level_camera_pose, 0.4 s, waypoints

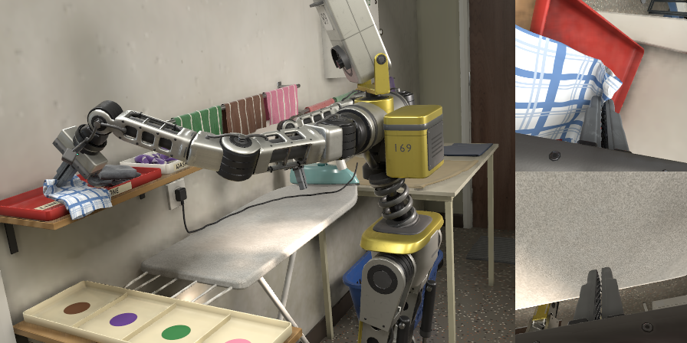R 104 546 1970, 17 98 -12, 54 1 84, 4. L -482 288 1291, -69 66 29, -61 -75 25, 3. Base. Camera 1513, -2 24 97, 99 10 0
R526637743517598488554501584004 L379572573431566529439425525003 B500500500

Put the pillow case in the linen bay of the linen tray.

R526637743517598488554501584007 L370574577426561530444421523001
